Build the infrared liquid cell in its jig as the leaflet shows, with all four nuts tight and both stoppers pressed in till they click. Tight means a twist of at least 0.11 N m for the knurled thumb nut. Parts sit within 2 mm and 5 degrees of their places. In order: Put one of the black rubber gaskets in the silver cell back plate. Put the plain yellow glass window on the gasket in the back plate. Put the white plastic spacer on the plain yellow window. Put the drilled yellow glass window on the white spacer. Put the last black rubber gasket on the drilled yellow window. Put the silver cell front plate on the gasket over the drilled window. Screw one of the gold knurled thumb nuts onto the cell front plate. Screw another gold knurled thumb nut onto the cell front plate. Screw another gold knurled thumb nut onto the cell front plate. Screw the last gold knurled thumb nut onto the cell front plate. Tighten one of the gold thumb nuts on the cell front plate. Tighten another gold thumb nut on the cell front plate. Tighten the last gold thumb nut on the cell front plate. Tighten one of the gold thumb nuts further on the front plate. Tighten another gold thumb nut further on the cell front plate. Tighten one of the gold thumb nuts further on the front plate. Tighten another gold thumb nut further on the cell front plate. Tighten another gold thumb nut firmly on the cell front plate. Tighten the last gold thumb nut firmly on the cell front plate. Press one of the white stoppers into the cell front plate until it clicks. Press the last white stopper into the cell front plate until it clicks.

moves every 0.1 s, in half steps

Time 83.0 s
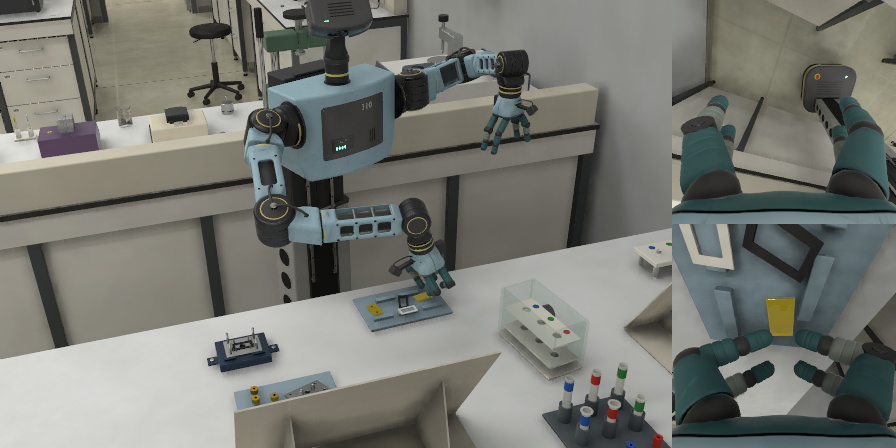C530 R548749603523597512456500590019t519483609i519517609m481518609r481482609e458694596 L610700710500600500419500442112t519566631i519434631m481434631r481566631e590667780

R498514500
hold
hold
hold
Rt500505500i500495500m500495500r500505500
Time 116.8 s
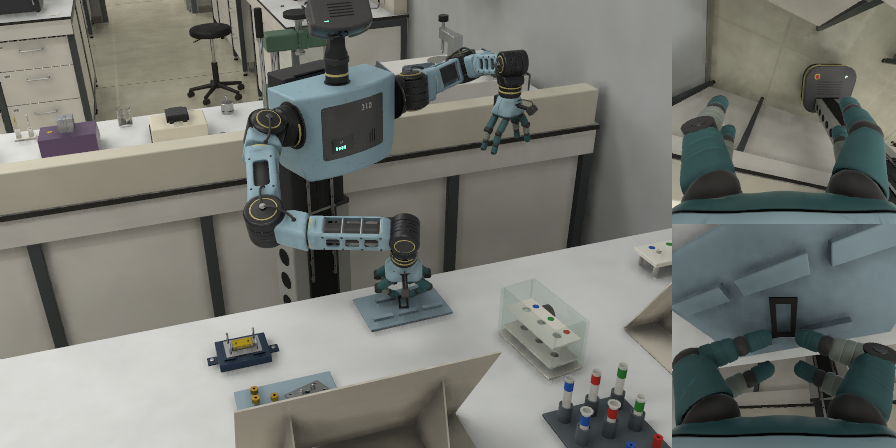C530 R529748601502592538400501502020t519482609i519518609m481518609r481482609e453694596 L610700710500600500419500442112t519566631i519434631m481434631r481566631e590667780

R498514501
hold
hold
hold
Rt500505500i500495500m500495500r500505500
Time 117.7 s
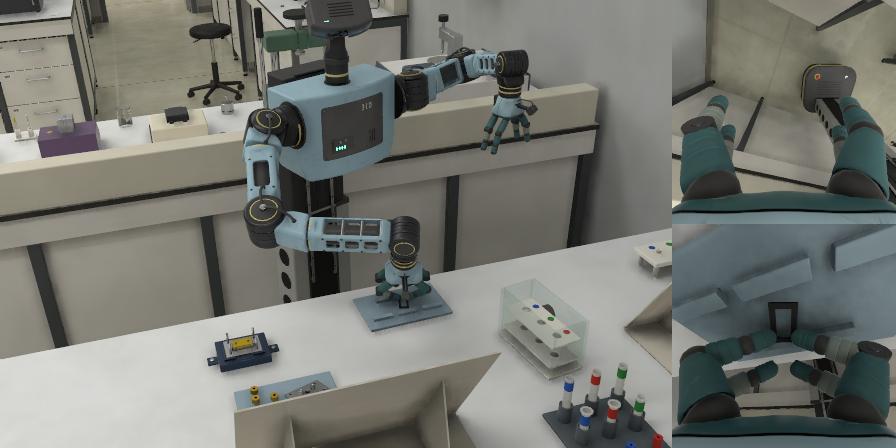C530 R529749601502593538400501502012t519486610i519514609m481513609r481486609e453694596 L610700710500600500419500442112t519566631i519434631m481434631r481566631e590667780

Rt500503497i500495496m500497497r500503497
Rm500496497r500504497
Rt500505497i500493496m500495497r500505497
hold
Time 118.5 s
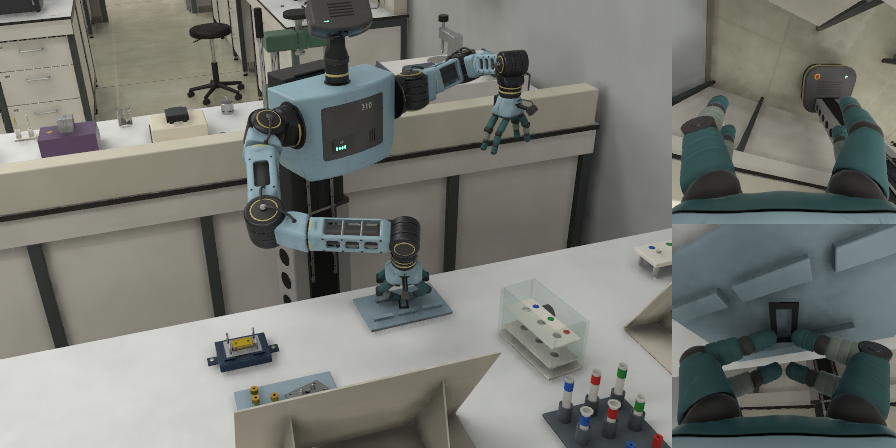C530 R529749601502593538400501502012t519486609i519514609m481510607r481489607e453694596 L610700710500600500419500442112t519566631i519434631m481434631r481566631e590667780

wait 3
R496500501
hold
hold
R496500499
hold
hold
R496488501
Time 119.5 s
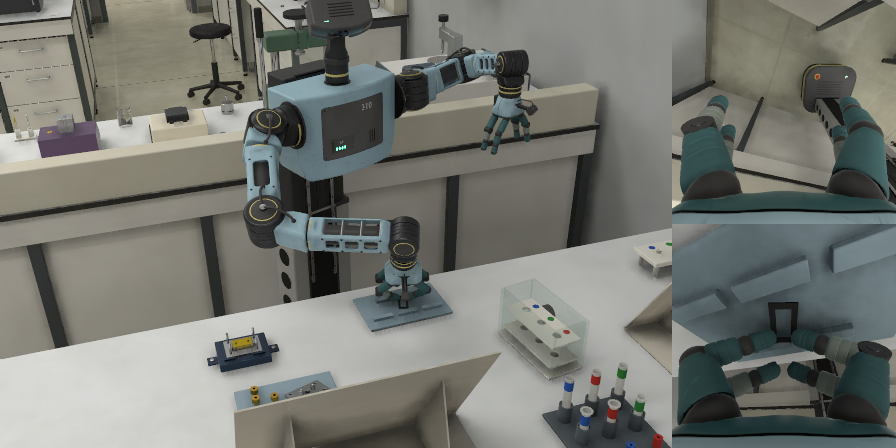C530 R529749601502593538400501502012t519486609i519514609m481511607r481489607e453694596 L610700710500600500419500442112t519566631i519434631m481434631r481566631e590667780

R494474500500502500500
R481450493500506500500
R461432484500510500500
R434426469498520500500
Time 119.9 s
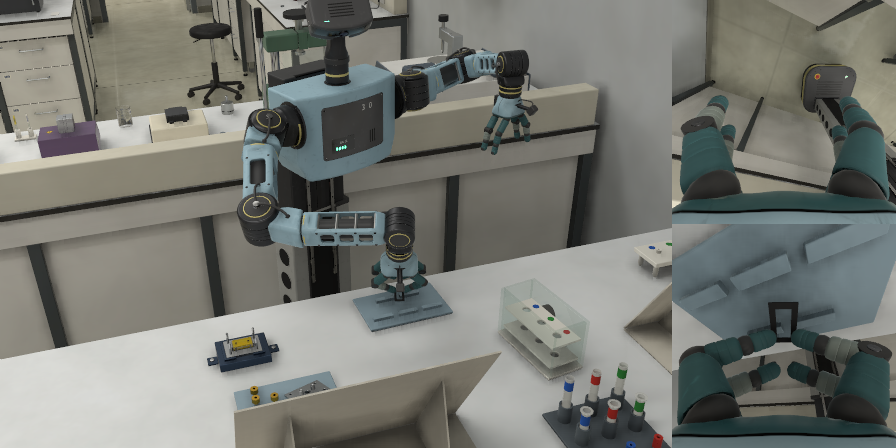C530 R526741599503593537400501506012t519486609i519514609m481511607r481489607e450692595 L610700710500600500419500442112t519566631i519434631m481434631r481566631e590667780

R407432458496530501500i500496497r500501500
R384452446493544502500t500503499i500495497m500499500
R371472439493556502500t500504498i500494496m500498499r500502499e365456520
R364488433493562504500r500502499
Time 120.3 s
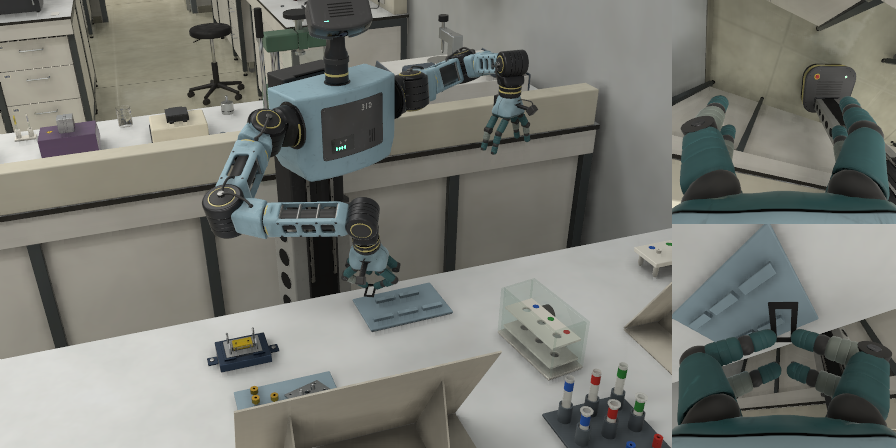C530 R509734590511594532404501530012t519486609i519514609m481510607r481490607e432686595 L610700710500600500419500442112t519566631i519434631m481434631r481566631e590667780

R362496432493566504500i500493495m500498498r500502498
R361500430492566506500t500505497r500502498
R361500430492566508500
R359502427492566508500m500499500r500501500
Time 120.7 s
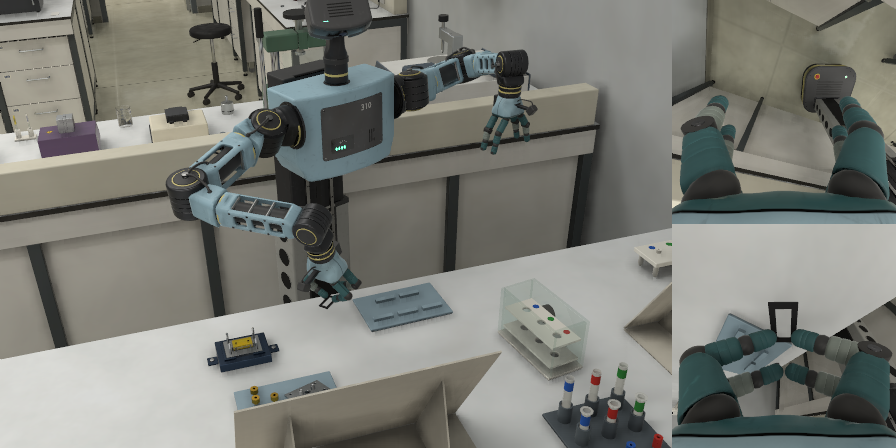C530 R487734579518596522421501562012t519486609i519514609m481509605r481492605e412678602 L610700710500600500419500442112t519566631i519434631m481434631r481566631e590667780

R359502427494568509500
R358502427494568509500
R359502427493566511500
R367504431495560511500
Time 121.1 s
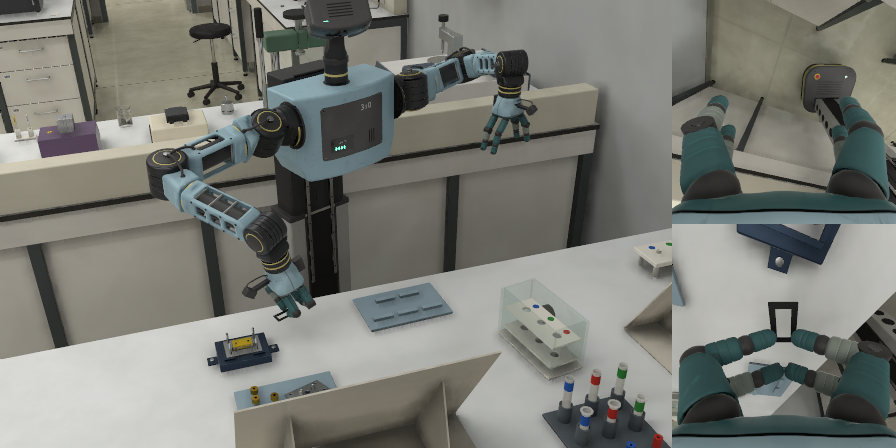C530 R465735566521597512449500586012t519486609i519514609m481508606r481492606e400670611 L610700710500600500419500442112t519566631i519434631m481434631r481566631e590667780

R377506438496554509500
R395512449496542507500
R415518460499532506500t500504497m500501500r500499500
R441518473499520506500t500504498i500494497m500501501r500499501
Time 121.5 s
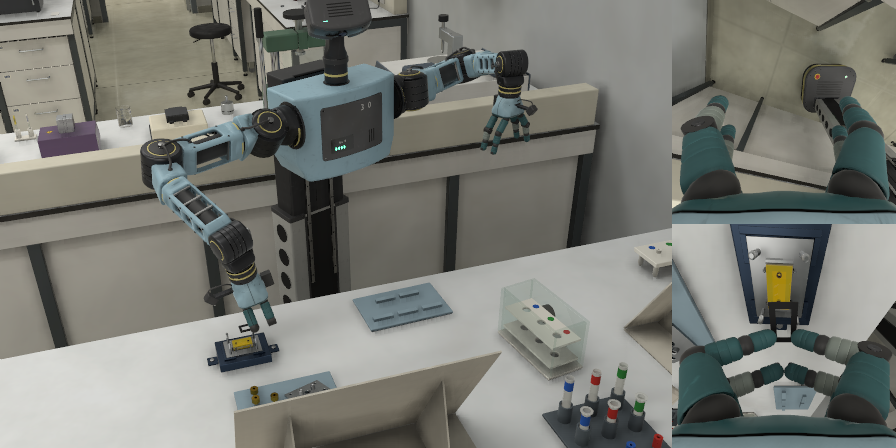C530 R449737558519598506470500595012t519486609i519514609m481508606r481492606e396666615 L610700710500600500419500442112t519566631i519434631m481434631r481566631e590667780

R461514482499512504500t500503498i500495497m500502501r500498501
R480508491
Rt500502499i500496498m500503502r500497502
R496502501m500502501r500498501
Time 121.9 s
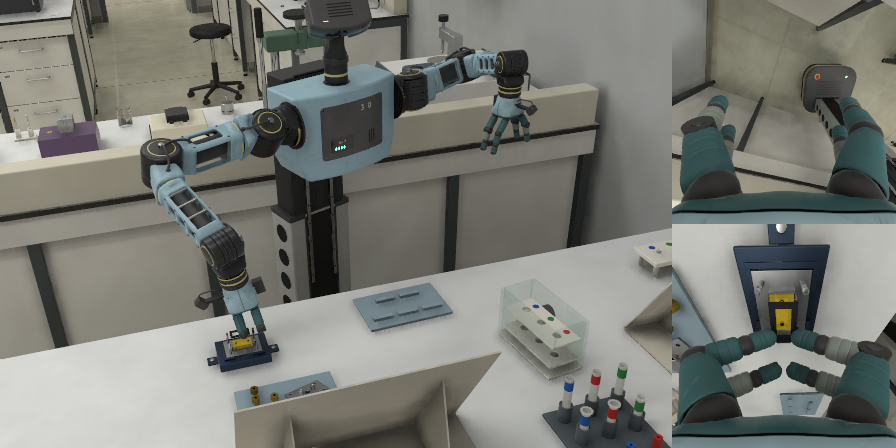C530 R446738556518598505474500596012t519486609i519514609m481511607r481489607e396666616 L610700710500600500419500442112t519566631i519434631m481434631r481566631e590667780

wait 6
R501498502
hold
hold
hold
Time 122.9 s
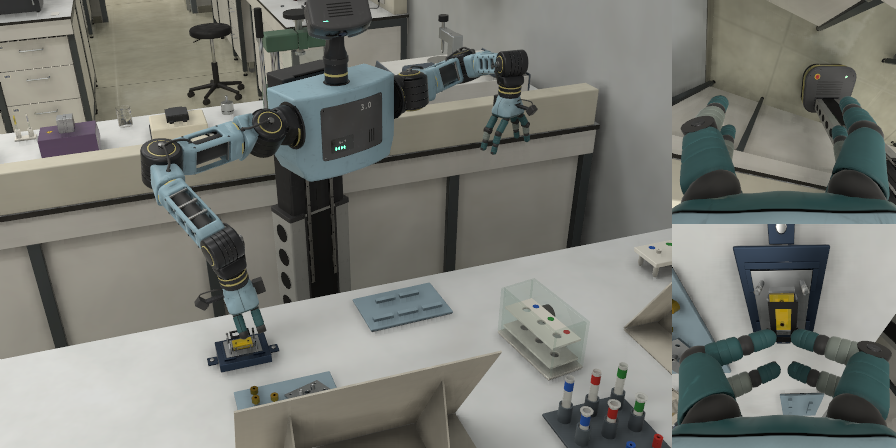C530 R446739556518598505474500596012t519486609i519514609m481511607r481489607e396666616 L610700710500600500419500442112t519566631i519434631m481434631r481566631e590667780

R501506502498500500500
R503514503
R503522503498500501500
R503526503
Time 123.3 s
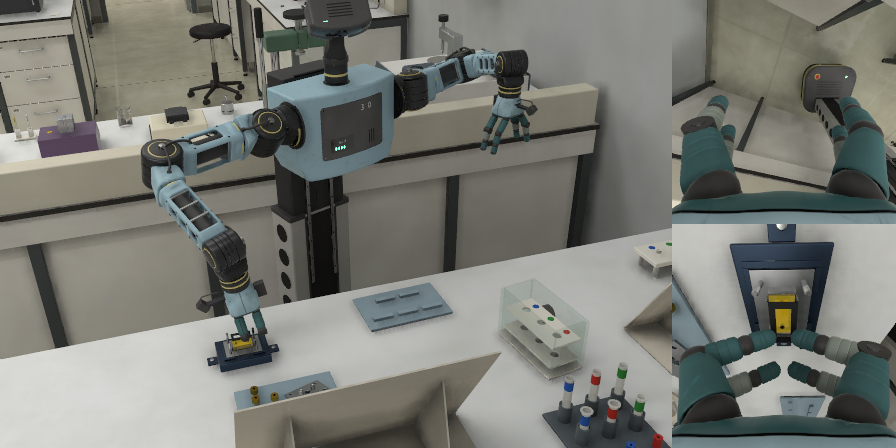C530 R446741556518598504474501596012t519486609i519514609m481511607r481489607e396666615 L610700710500600500419500442112t519566631i519434631m481434631r481566631e590667780

R501522502
R500518502
hold
Ri500497498
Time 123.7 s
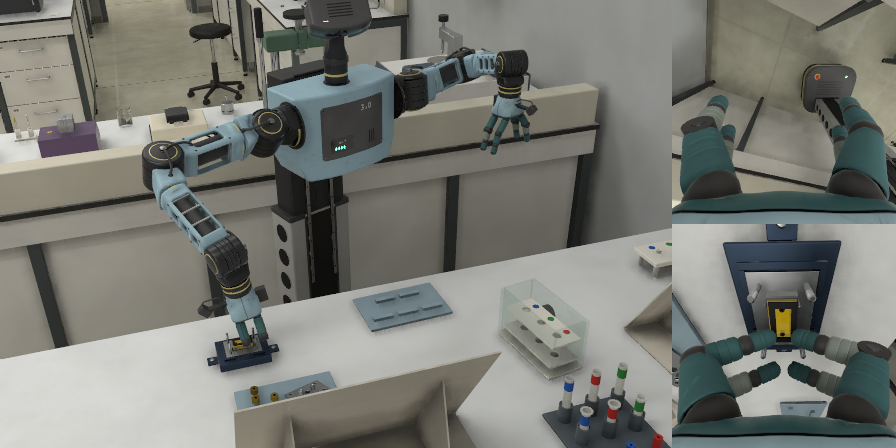C530 R447744556517598504474501596012t519486609i519514609m481511607r481489607e397667615 L610700710500600500419500442112t519566631i519434631m481434631r481566631e590667780

Rt500501500i500499500
Rt500499500i500501500m500501500r500499500
Rt500496500i500504500m500503500r500497500
Rm500504500r500496500
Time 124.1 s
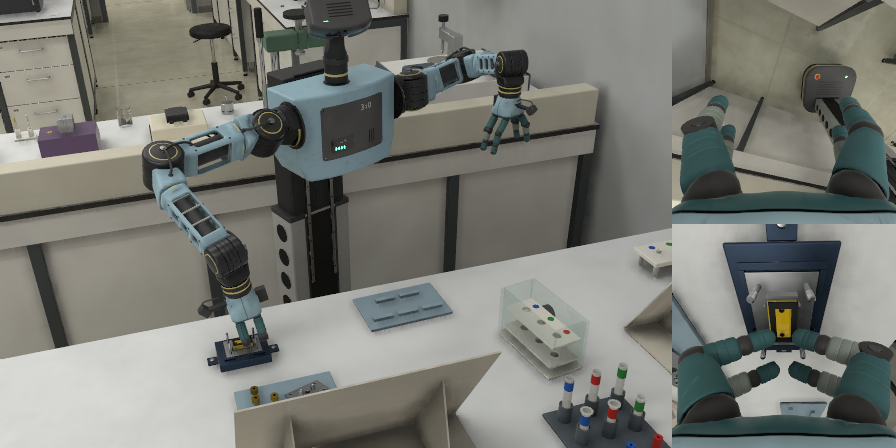C530 R446744556517598504474501596016t519484609i519516609m481513607r481487607e397667615 L610700710500600500419500442112t519566631i519434631m481434631r481566631e590667780

Ri500503500m500503500r500497500
Rt500499500i500501500m500503501r500497501
hold
Rm500502501r500498501
Rt500501500
Rr500499501
Rm500501501
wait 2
R500498498
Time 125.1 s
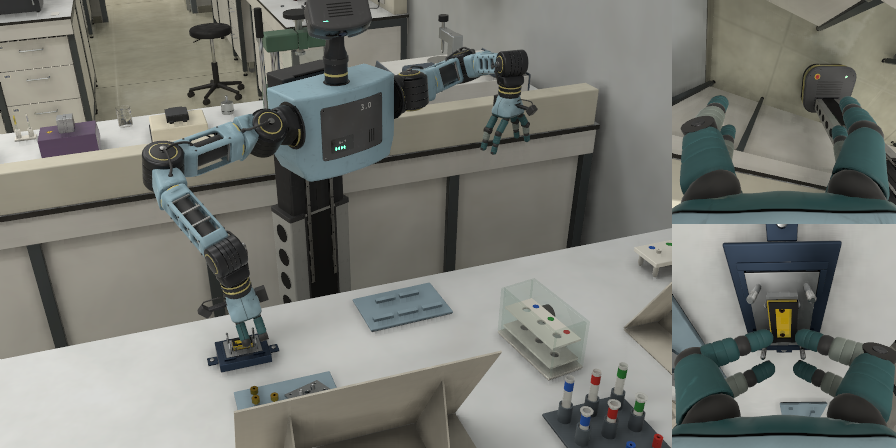C530 R446744556517598504474501596019t519483609i519518609m481517609r481483609e397667615 L610700710500600500419500442112t519566631i519434631m481434631r481566631e590667780

R501498496
R501498494
hold
hold
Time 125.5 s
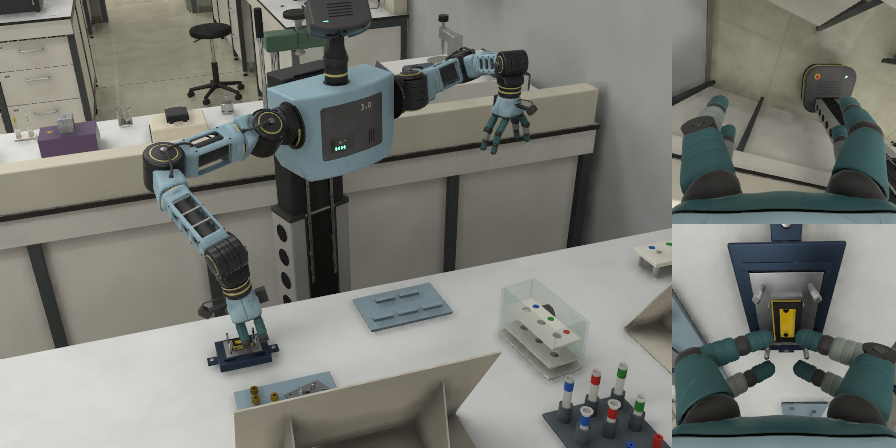C530 R447744555517598504474501596019t519483609i519518609m481517609r481483609e397668614 L610700710500600500419500442112t519566631i519434631m481434631r481566631e590667780

hold
hold
hold
R499500504
R499500506
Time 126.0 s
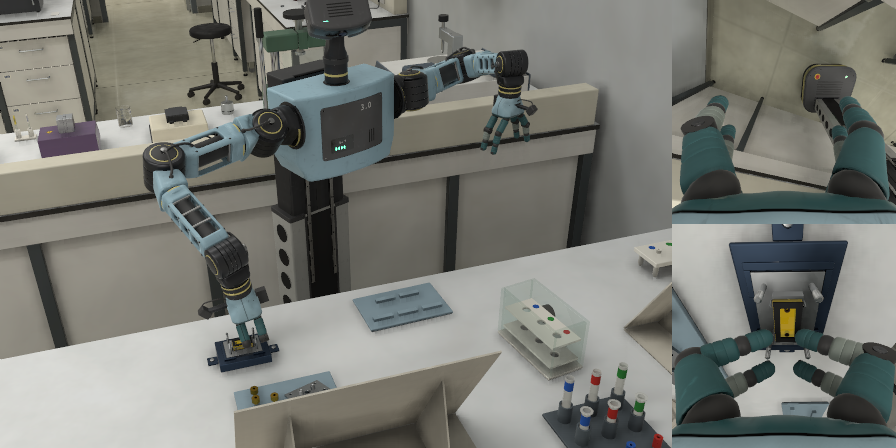C530 R447744555517598504474501596019t519483609i519518609m481517609r481483609e397668614 L610700710500600500419500442112t519566631i519434631m481434631r481566631e590667780

hold
hold
hold
hold
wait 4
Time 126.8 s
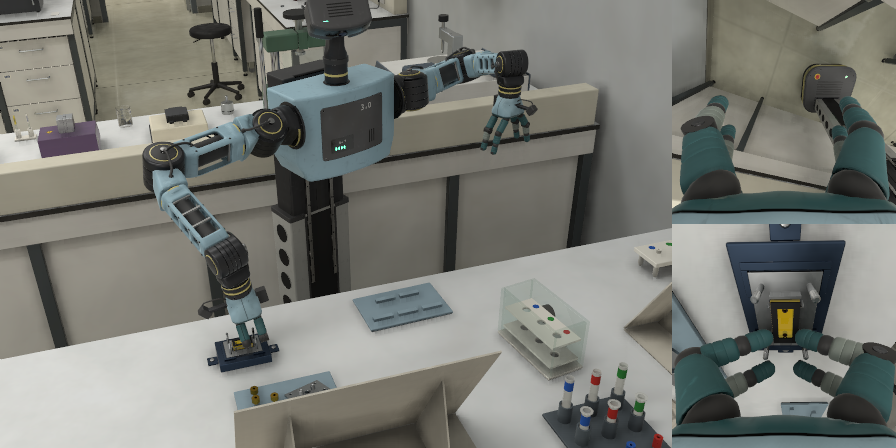C530 R447744555517598504474501596019t519483609i519518609m481517609r481483609e397668614 L610700710500600500419500442112t519566631i519434631m481434631r481566631e590667780

R500486502
R500470502
R500442502500504500500
R504422499500514502500t500497500i500502500m500503500r500497500
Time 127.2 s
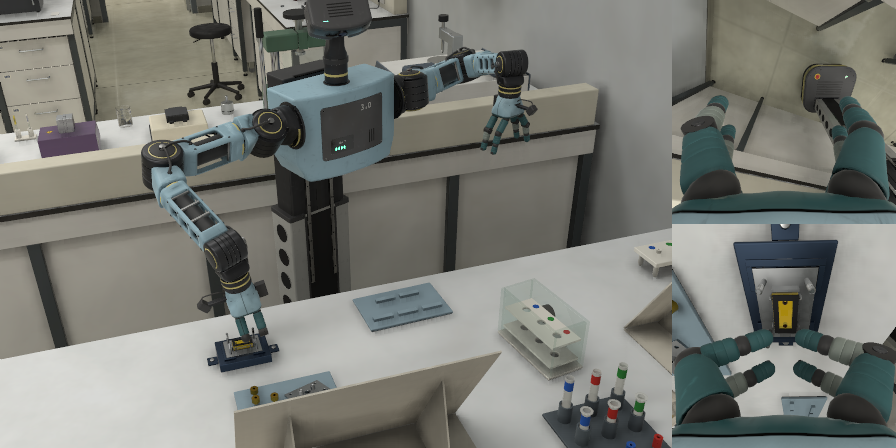C530 R447739555517598504475501597019t519483609i519518609m481517609r481483609e397666615 L610700709500600500419500442112t519566631i519434631m481434631r481566631e590667780

R514416493500544506500
R526420488501576511500t500496500i500504500m500504500r500496500
R531428483503600513500
R534434482502610515500t500497500i500504500m500503500r500497500
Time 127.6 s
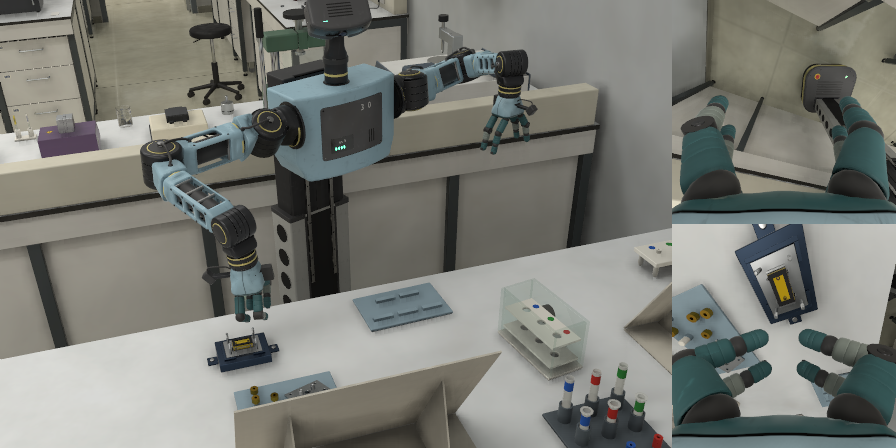C530 R450726553512599498514500599026t519479610i519521609m481521609r481479609e397666615 L610700710500600500419500442112t519566631i519434631m481434631r481566631e590667780

R529436483504614516500
R527438484507612514500t500497500i500503500m500503500r500497500
R524442487509604513500
R519450490508590510500e536514464
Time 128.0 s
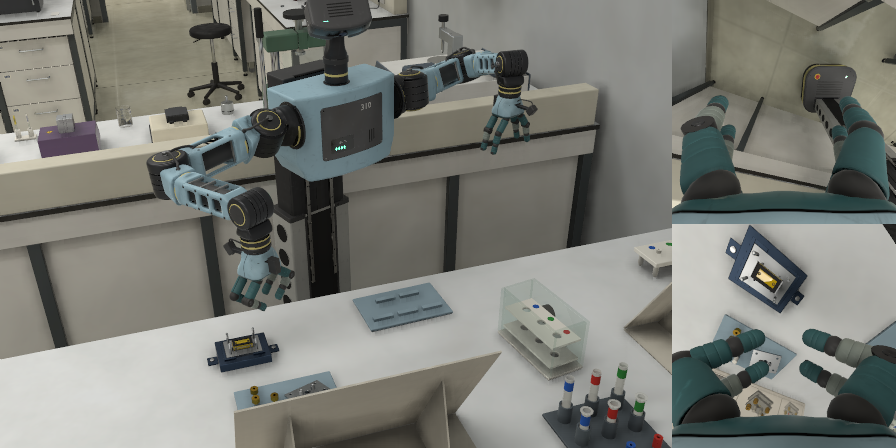C530 R455717550503600497567500574032t519476610i519524610m481524609r481476609e402669610 L610700710500600500419500442112t519566631i519434631m481434631r481566631e590667780

R514462493506566508500
R509474496505546505500
hold
R501494502502512500500
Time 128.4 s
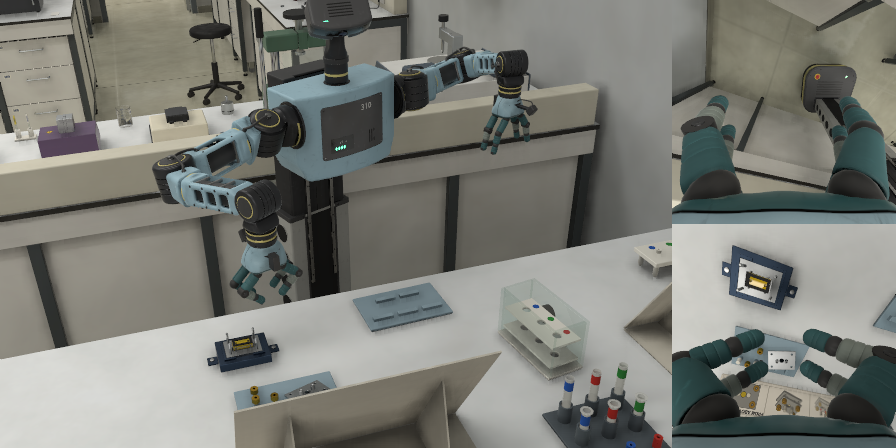C530 R456713549500600500584500555033t519475610i519524610m481524609r481476609e406670606 L610700710500600500419500442112t519566631i519434631m481434631r481566631e590667780

hold
hold
hold
hold
B507500500
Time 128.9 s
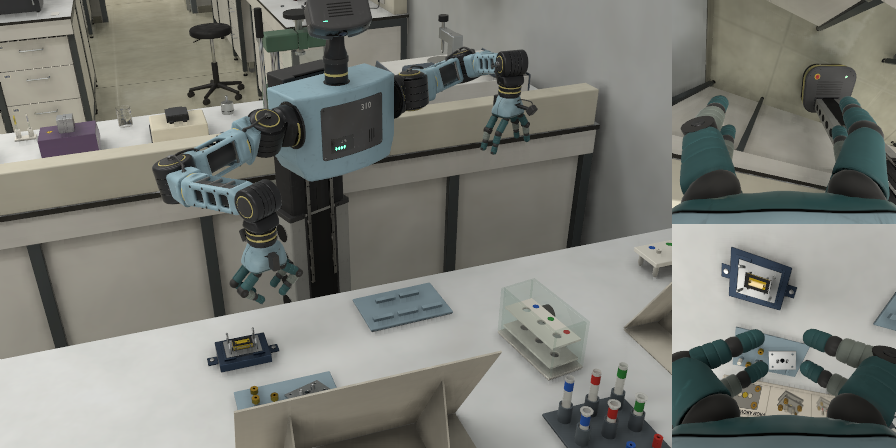C530 R456713549500600500584500554033t519475610i519524610m481524609r481476609e406670606 L610700710500600500419500442112t519566631i519434631m481434631r481566631e590667780

B519500500
B533501500
R506504491 B543501500
B550502500
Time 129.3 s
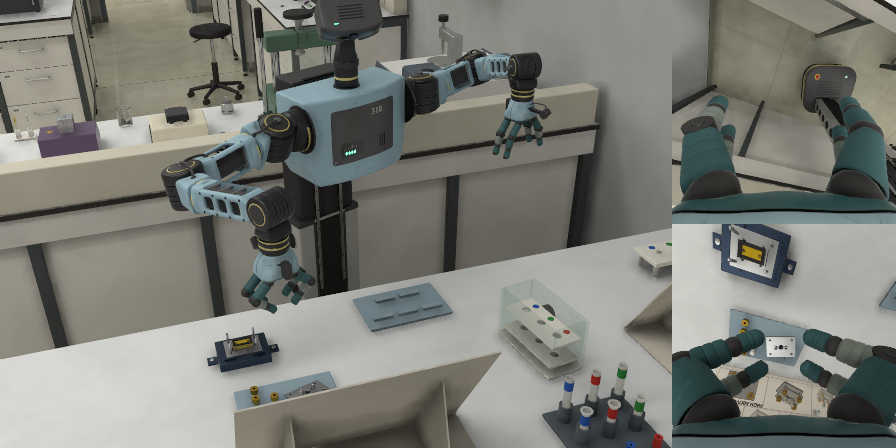C530 R465713538500600500584500554033t519475610i519524610m481524609r481476609e413671596 L618700698500600500419500442112t519566631i519434631m481434631r481566631e598667770

B553502500
B551501500
B546501500
B537501500
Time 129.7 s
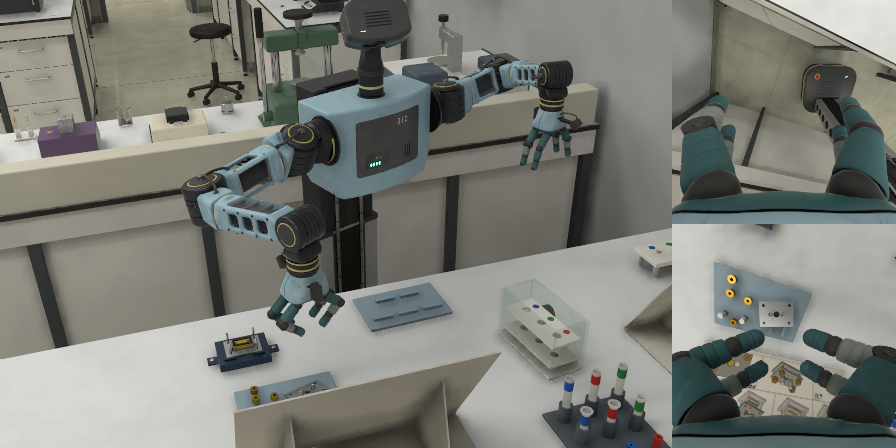C530 R478713521500600500584500554033t519475610i519524610m481524609r481476609e426670579 L631700681500600500419500442112t519566631i519434631m481434631r481566631e610667754

B525501500
B511500500
hold
hold
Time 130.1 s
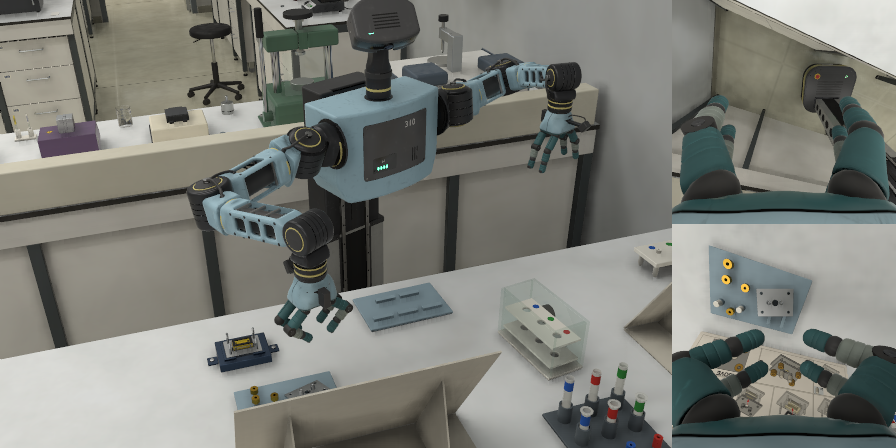C530 R480713518500600500584500554033t519475610i519524610m481524609r481476609e429670575 L634700678500600500419500442112t519566631i519434631m481434631r481566631e614667749

hold
hold
hold
hold
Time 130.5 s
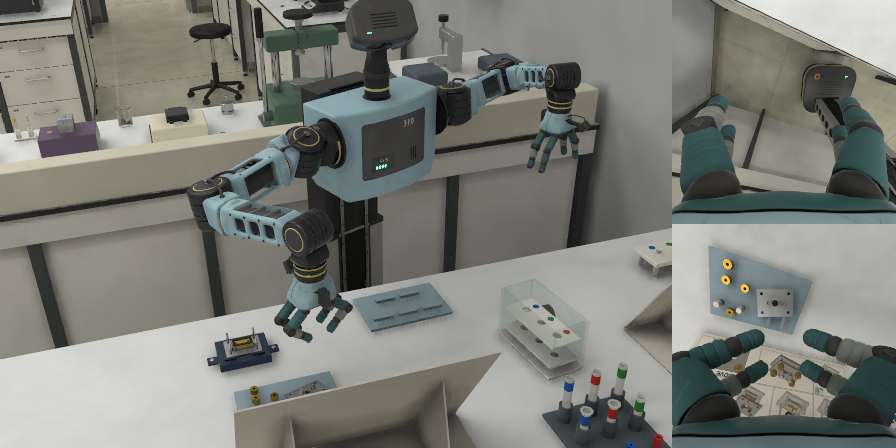C530 R480713517500600500584500554033t519475610i519524610m481524609r481476609e430671574 L634700677500600500419500442112t519566631i519434631m481434631r481566631e614667748

hold
hold
R499508504497500497500
R500520500491500494500 L500500500
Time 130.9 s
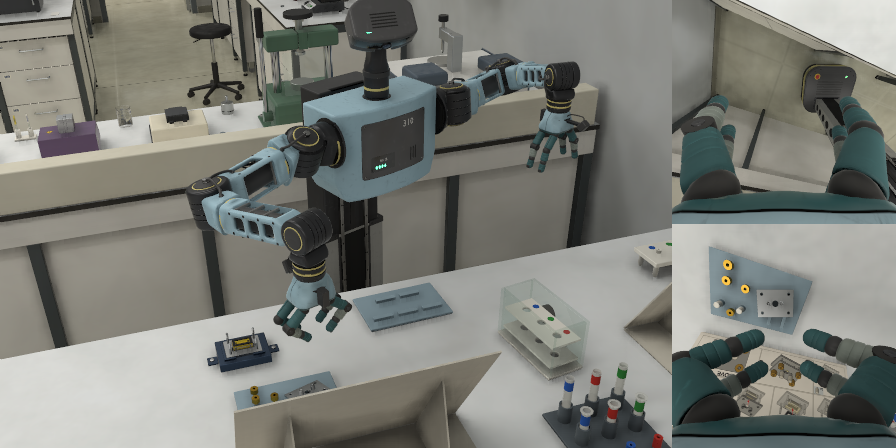C530 R480713518501600499584500554033t519475610i519524610m481524609r481476609e430670574 L634700678500600500419500442112t519566631i519434631m481434631r481566631e614667748

R500544500481500487500
R500562500471500482500
R497576503465500477500
R497582503461500474500
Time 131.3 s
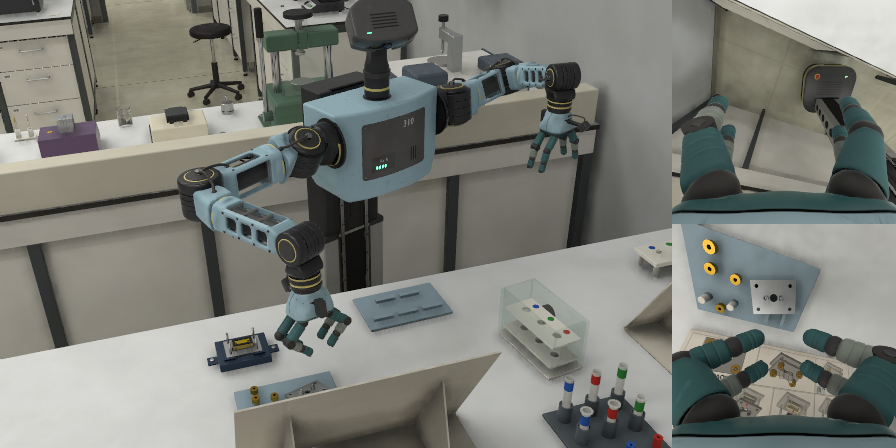C530 R481723517510598485584500554033t519475610i519524610m481524609r481476609e424668580 L634700678500600500419500442112t519566631i519434631m481434631r481566631e614667748

R497576505465500475500
R499564506470500478500
R499546504477500484500
R499532504485500488500
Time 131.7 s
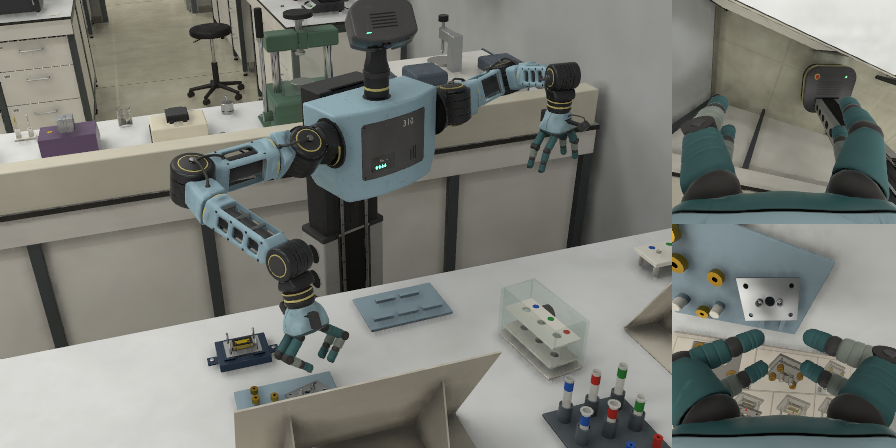C530 R481733517520593469584499554033t519475610i519524610m481524609r481476609e418663587 L634700678500600500419500442112t519566631i519434631m481434631r481566631e614667748

hold
R499508504495500497500
hold
hold
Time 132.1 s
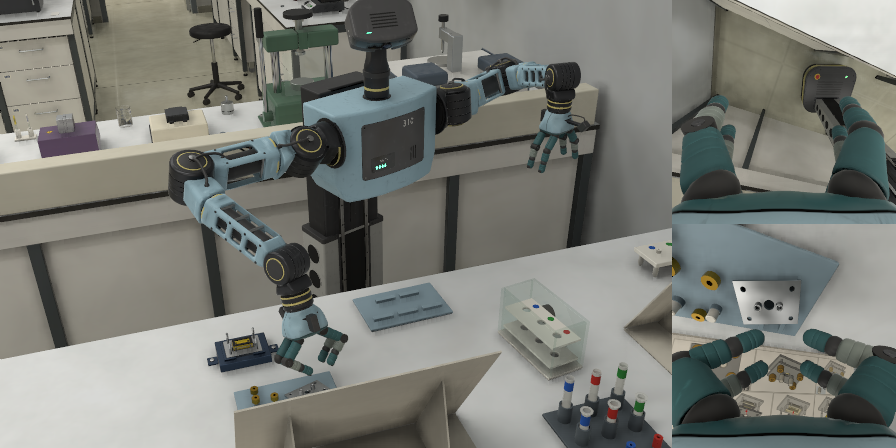C530 R481735517522592467584499554033t519475610i519524610m481524609r481476609e418662588 L634700678500600500419500442112t519566631i519434631m481434631r481566631e614667748

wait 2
R493506496
R488514489
R482528483500502502500
R480538481
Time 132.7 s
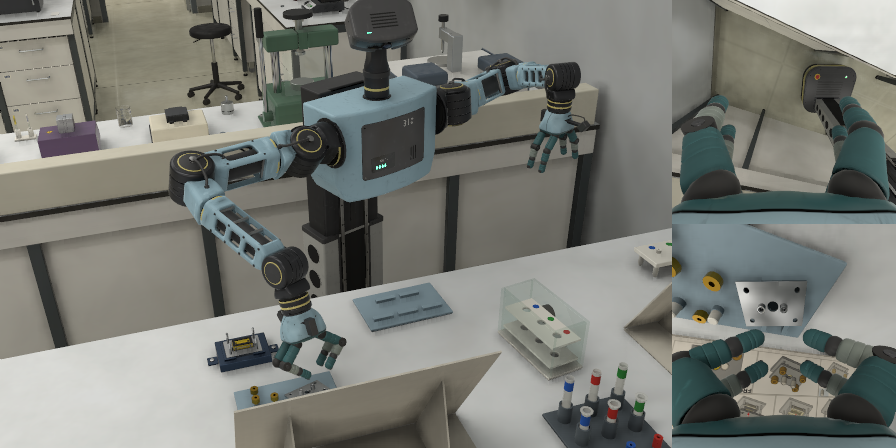C530 R479737516522592467584499554033t519475610i519524610m481524609r481476609e418663587 L634700678500600500419500442112t519566631i519434631m481434631r481566631e614667748

R485544486
R492542492
R494534499
R498526501500500500500
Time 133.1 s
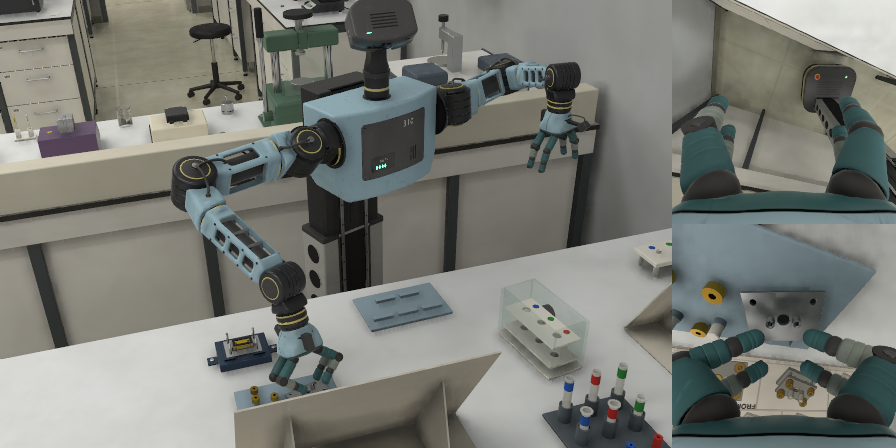C530 R478744513521592467585500553033t519475610i519524610m481524609r481476609e419665585 L634700678500600500419500442112t519566631i519434631m481434631r481566631e614667748

hold
hold
hold
R500500502
Rt500504500i500496500m500495500r500505500
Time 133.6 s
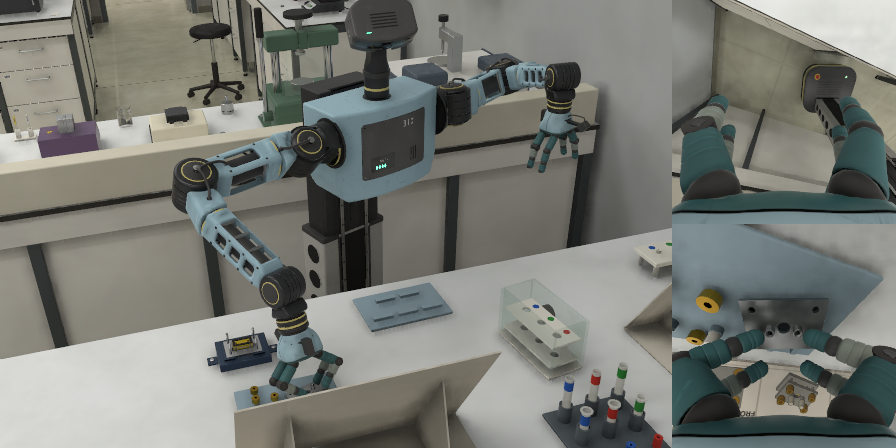C530 R477746513521592467585500553033t519475610i519524610m481524609r481476609e419666585 L634700678500600500419500442112t519566631i519434631m481434631r481566631e614667748

hold
Rt500506500i500495500m500495500r500505500
Rt500500499m500495500r500505500
Rt500502498i500497498m500498498r500502498
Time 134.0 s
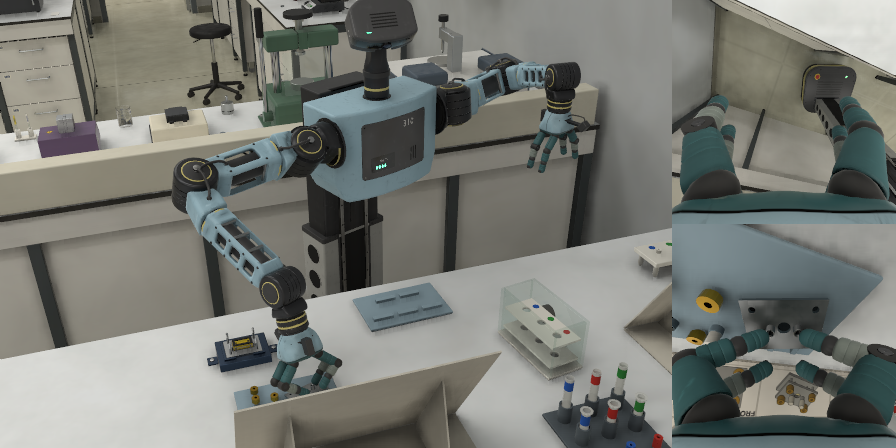C530 R477746514521592467585500553025t519480609i519521610m481519609r481481609e419665585 L634700678500600500419500442112t519566631i519434631m481434631r481566631e614667748

Rt500504498i500494497m500495497r500505497
Rt500505498i500494497m500495497r500505497
Ri500494497
Rt500505497i500493496m500496498r500504498
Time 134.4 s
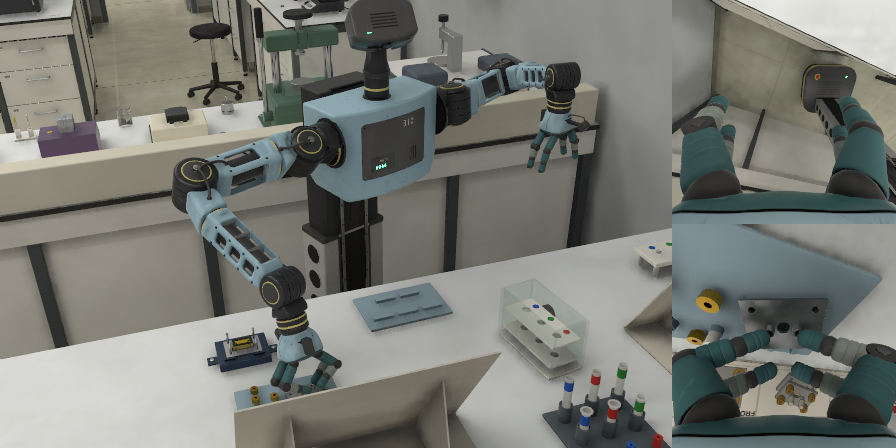C530 R477746514521592467585500553023t519480609i519520609m481514607r481486607e419666585 L634700678500600500419500442112t519566631i519434631m481434631r481566631e614667748

Rt500506498i500492496
Rt500506497i500491495m500497498r500503498
hold
Rt500507496i500489494m500497499r500503499
R500494500
R500486502t500509496i500488493m500497499r500503499
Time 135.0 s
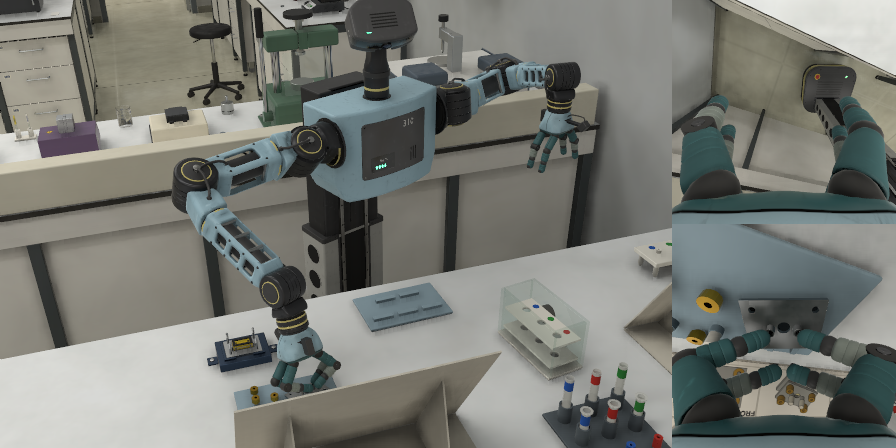C530 R477746514521592467585500553023t519481609i519520609m481510604r481490604e419666585 L634700678500600500419500442112t519566631i519434631m481434631r481566631e614667748

R495468505t500509495i500487492m500497499r500503499
R489446512500502500500
R472434528503504503500t500508496i500488493m500500501r500500501
R447438553507510504500t500507497i500489494m500502502r500498502
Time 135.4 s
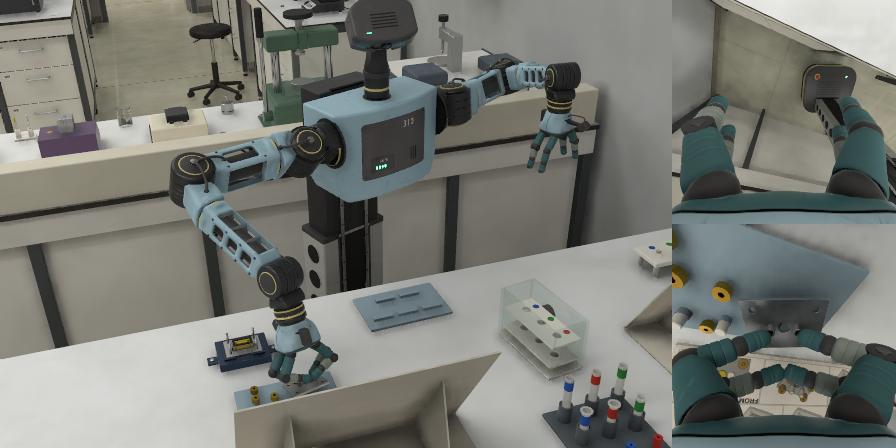C530 R476739515520592467585500552023t519481609i519520610m481507604r481493604e418662588 L634700678500600500419500442112t519566631i519434631m481434631r481566631e614667748

R425452578513514507500e468440568
R409468592516520508500t500507496m500501500e467436582
R400478601522524510500t500506496m500501500r500499500
R397486604524528510500
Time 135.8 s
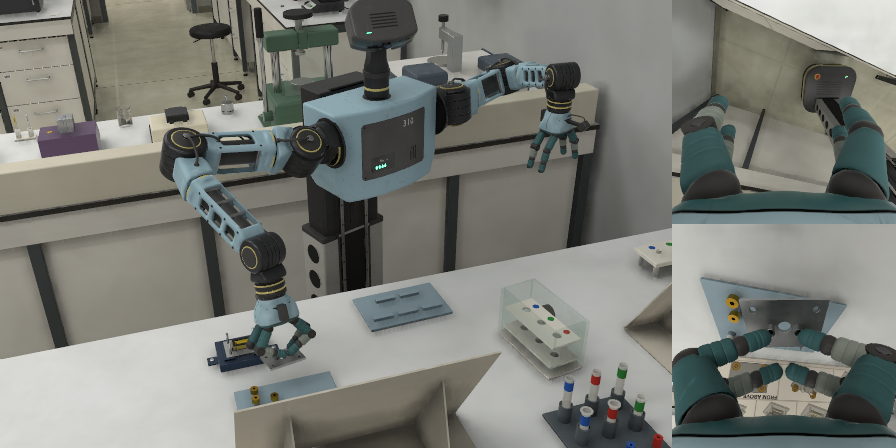C530 R463733527514595472590500544023t519481609i519520610m481509605r481491605e412652599 L634700678500600500419500442112t519566631i519434631m481434631r481566631e614667748

R401490599524528510500t500506497i500490495m500502501r500498501
R411494591523524508500
R422498579519520507500i500490494r500499500
R436502566516514504500
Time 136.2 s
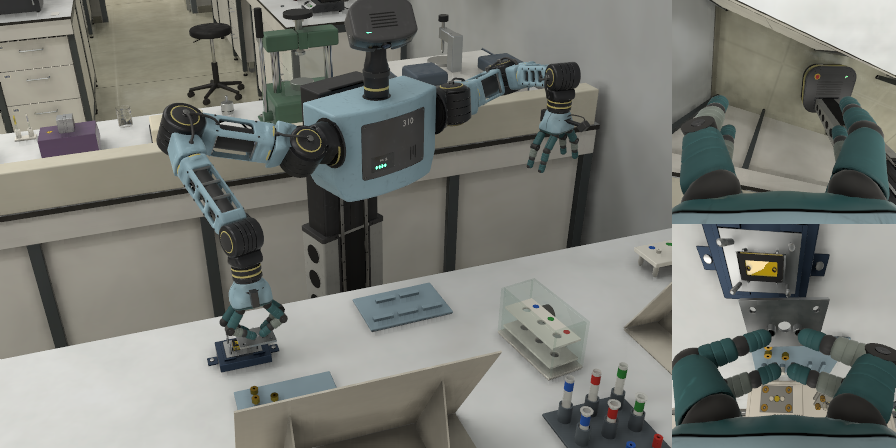C530 R448732542506598481595500531023t519481610i519520610m481511606r481489606e411644611 L634700678500600500419500442112t519566631i519434631m481434631r481566631e614667748

R450504551512510503500
R466506537508506502500e499492527
R480504522t500506496i500489493m500499499
R489502512
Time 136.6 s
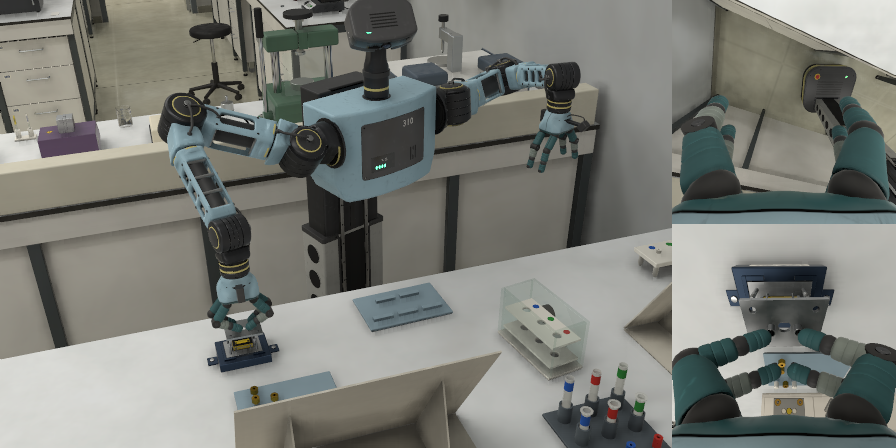C530 R442733549504599486596500527023t519481610i519520610m481511606r481490605e411641617 L634700678500600500419500442112t519566631i519434631m481434631r481566631e614667748

Rr500501500
hold
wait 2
R498502501499500498500
R498506500497500497500
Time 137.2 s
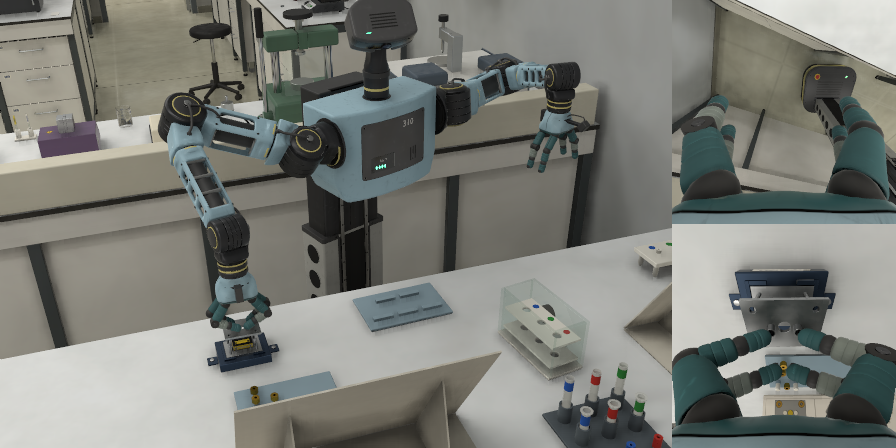C530 R441733549504599486596500527023t519481609i519520610m481510605r481490605e411641617 L634700678500600500419500442112t519566631i519434631m481434631r481566631e614667748

R496508499495500495500
R496510499495500495500
R496510501495500495500
R498510501
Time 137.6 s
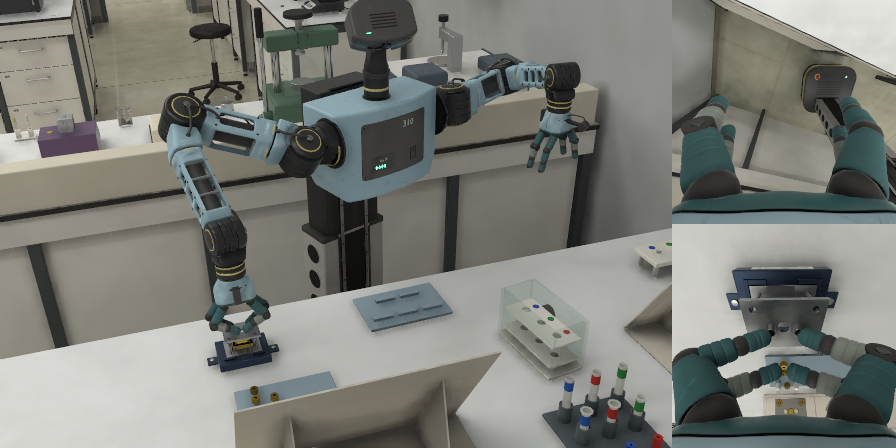C530 R441735549507598483596498527023t519481609i519520610m481510605r481490605e410642618 L634700678500600500419500442112t519566631i519434631m481434631r481566631e614667748

R500510502
R500512500
R500512500
R500514500
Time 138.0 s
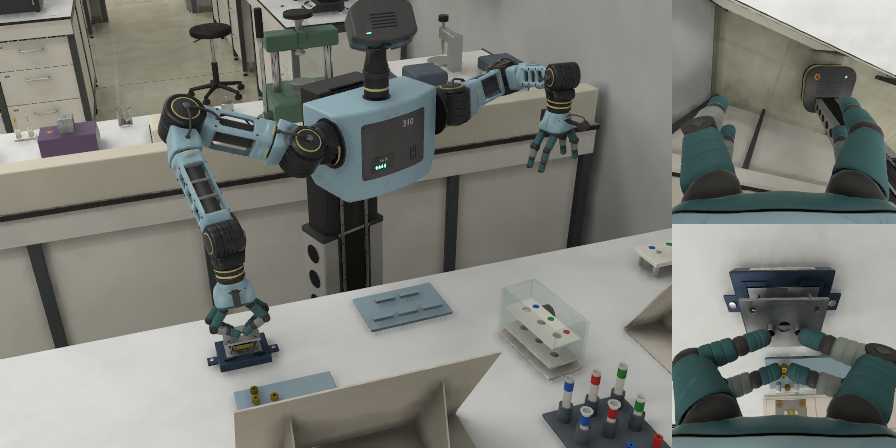C530 R440737549508598483596497527023t519481609i519520610m481510605r481490605e410642617 L634700678500600500419500442112t519566631i519434631m481434631r481566631e614667748

R500512502
R500512502
R500512502
R500510502
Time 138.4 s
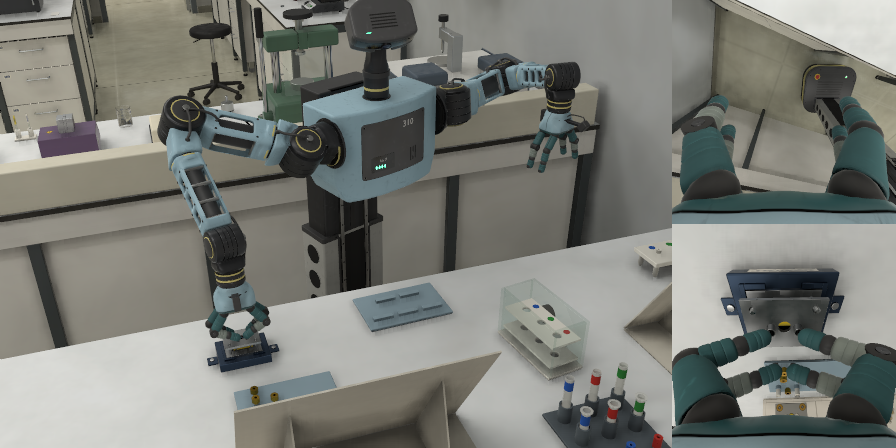C530 R440739549508598483596497527023t519481609i519520610m481510605r481490605e410642616 L634700678500600500419500442112t519566631i519434631m481434631r481566631e614667748

R500508502
Rt500504498i500492495r500499500
Rt500501499i500497498r500499500
Rt500499500i500501500m500501500
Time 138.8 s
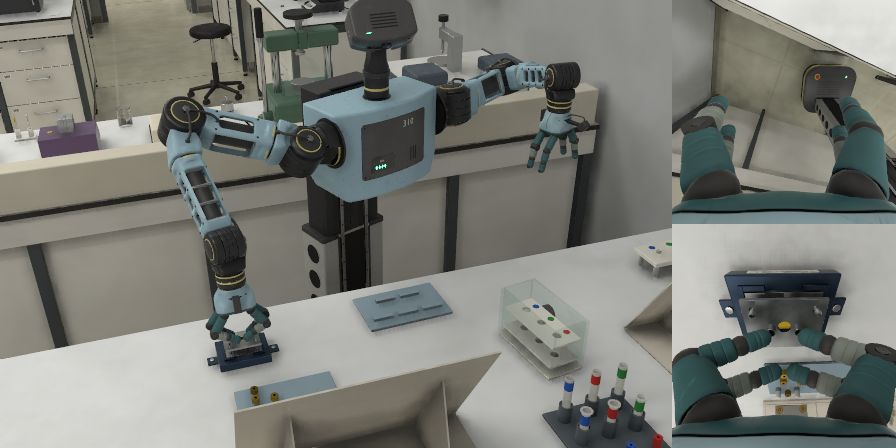C530 R440740549508598483596497527023t519481609i519520610m481510605r481490605e410643615 L634700678500600500419500442112t519566631i519434631m481434631r481566631e614667748

Rt500497500i500504500m500503500r500497500
Rt500494500i500506500m500506500r500495500
R500500500t500495500i500504499m500511502r500489502
Rm500511503r500489503
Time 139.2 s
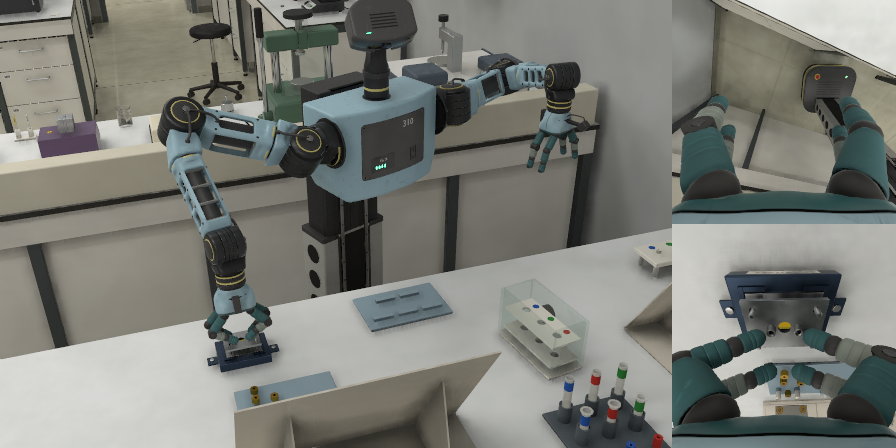C530 R440740549508598483596497527033t519476609i519525610m481517606r481483606e410643615 L634700678500600500419500442112t519566631i519434631m481434631r481566631e614667748

Ri500500499
Rm500505503r500495502
hold
Rr500498501
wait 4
R500500500
hold
hold
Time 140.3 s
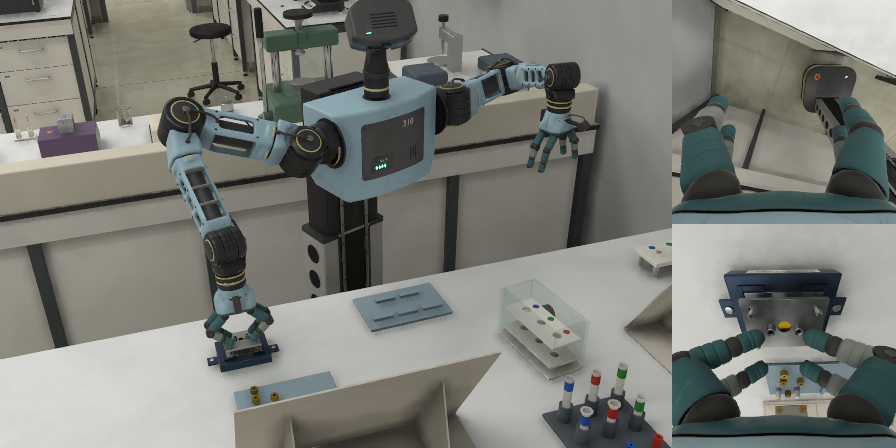C530 R440740549508598483596497527033t519476609i519525609m481524609r481476609e410643615 L634700678500600500419500442112t519566631i519434631m481434631r481566631e614667748

R500488500
R503476497500494500500m500499500
R516468477500474500500t500502499i500496498m500496498r500504498
R532468456502448500500t500504500i500496500m500497500r500504500
